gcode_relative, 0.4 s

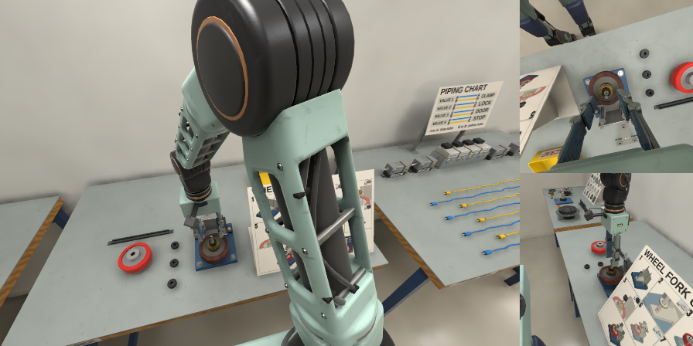R 398 180 147, 0 0 -100, 0 100 0, 48. Base. Camera 2 116 715, 73 -17 -66, -23 -97 0

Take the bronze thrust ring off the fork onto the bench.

G91 G1 X-0.4 Y0.2 Z-36.2
